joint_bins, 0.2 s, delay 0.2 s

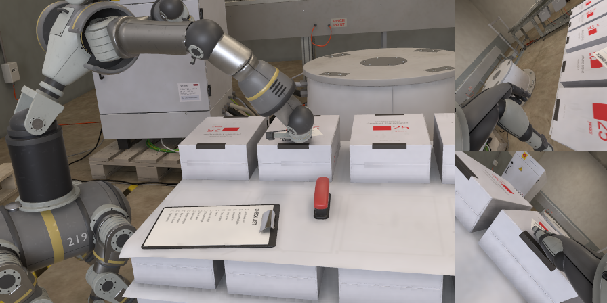R joints -37 109 19 68 17 53 52, 618 -498 681, 15 19 -97, 59 77 24, 25, tips 46 87 62, 23 120 81, 4 129 86, -15 122 82, -33 102 74. L joints 123 7 -75 118 52 -115 97, 590 -94 928, 0 0 -100, -100 0 0, 81, tips 13 10 103, 18 -89 104, 3 -89 105, -11 -90 102, -24 -88 86. Torso joints 86. Camera -294 -1655 1222, 48 81 -33, 84 -54 -9

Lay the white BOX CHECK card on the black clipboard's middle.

128 127 128 128 128 129 128 67 128 128 128 128 128 128 128 128 128 128 128 128 128 128 128 128 128 128 128 128 128 128 255 128 128 128 128 128 128 128 128 128 128 128 128 128 128 128 128
